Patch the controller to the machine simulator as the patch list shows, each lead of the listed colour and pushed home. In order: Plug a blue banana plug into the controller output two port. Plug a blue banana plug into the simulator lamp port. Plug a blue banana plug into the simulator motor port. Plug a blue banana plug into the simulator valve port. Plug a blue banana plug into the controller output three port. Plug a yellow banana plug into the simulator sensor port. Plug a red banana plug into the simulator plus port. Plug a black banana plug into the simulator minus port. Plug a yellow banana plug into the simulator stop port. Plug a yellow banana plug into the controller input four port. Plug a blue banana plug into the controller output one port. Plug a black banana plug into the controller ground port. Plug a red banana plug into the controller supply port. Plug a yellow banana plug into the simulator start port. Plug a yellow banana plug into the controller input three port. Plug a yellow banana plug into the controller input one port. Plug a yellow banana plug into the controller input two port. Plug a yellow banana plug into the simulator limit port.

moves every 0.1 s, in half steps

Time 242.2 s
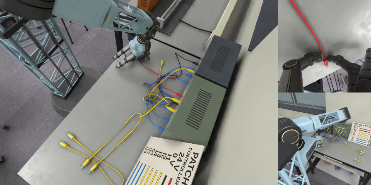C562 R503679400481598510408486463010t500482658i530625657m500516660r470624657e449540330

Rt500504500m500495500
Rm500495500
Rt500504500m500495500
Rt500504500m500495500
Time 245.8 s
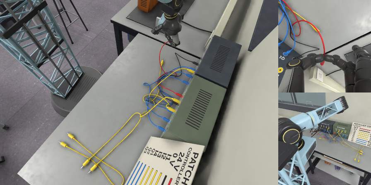C562 R552648407521597515462494592000t500488659i530595676m500507661r470595676e459519338

R562528501496558495500e547516547
R564540500496558495500e548524551
R566550499496558495500
R566554493495558497500
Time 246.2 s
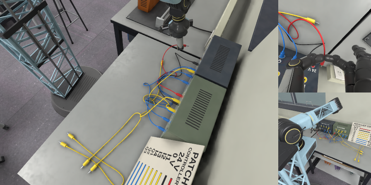C562 R566656407528596503506496600000t500488659i530595676m500507661r470595676e469525349

R567556485495556497500
R561550480495550497500e540558557
R551542477493544498500e529556549
R539528479495532497500
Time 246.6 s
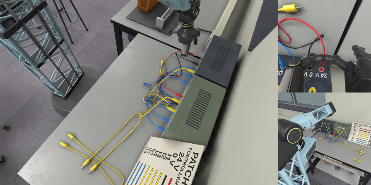C562 R580667403527596489544498590000t500488659i530595676m500507661r470595676e478536361

R527518486496522498500
R512510493
R503504498499502498500
Rt500514490i500499500m500478484r500499500
